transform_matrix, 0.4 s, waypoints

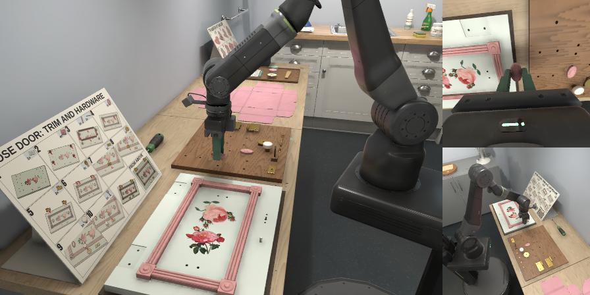R 469 225 84, 0 0 -100, 35 -94 0, 24. Base. Camera -24 922 545, 51 -73 -46, -82 -57 0
matrix: 0.936 0.351 -0.002 0.469 0.351 -0.936 -0.003 0.225 -0.003 0.002 -1.000 0.084; gripper: 0.024
base: 0.000 0.000 0.000

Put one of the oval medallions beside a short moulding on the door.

matrix: 0.936 0.351 -0.006 0.402 0.351 -0.936 0.003 0.359 -0.004 -0.005 -1.000 0.084; gripper: 0.000
